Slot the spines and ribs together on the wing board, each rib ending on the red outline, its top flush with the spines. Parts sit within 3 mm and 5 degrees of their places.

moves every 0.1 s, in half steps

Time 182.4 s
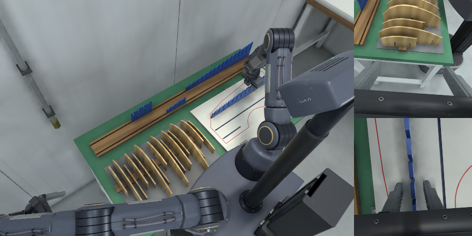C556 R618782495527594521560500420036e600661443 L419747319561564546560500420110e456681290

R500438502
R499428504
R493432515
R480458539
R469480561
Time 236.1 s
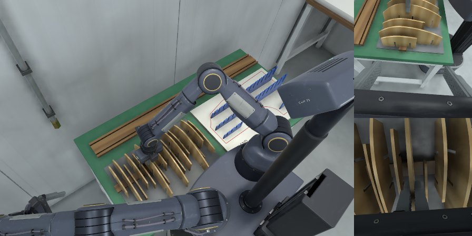C556 R483780379499600499580501560005e537671407 L418747319561564546560500420110e456681290

R502448500
R500434500
R500420502
R503406505
R513406507
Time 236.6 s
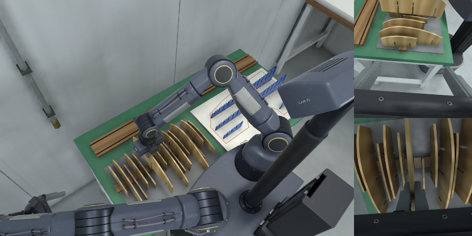C556 R482761379499600499580501560005e545662408 L418747319561564546560500420110e456681290

R533422519e545462518
R552444535500500498500e555464530
R567460551e565464534
R576470559e574466536
R583474564
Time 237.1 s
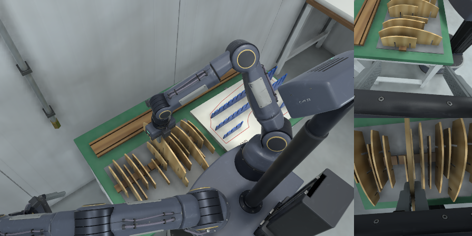C556 R496746389499600500580501560005e562651415 L418747319561564546560500420110e456681290

R586476567
R584480566
R584484568
R582488566
R581492564
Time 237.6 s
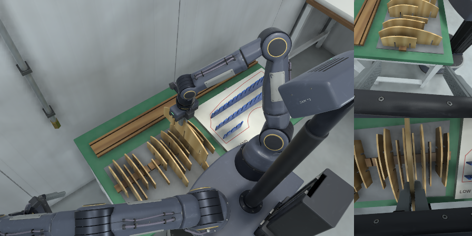C556 R519741407499600500580501560005e586644420 L418747319561564546560500420110e456681290

R585494564
R589494565
R587494565
R587496565
R589496563
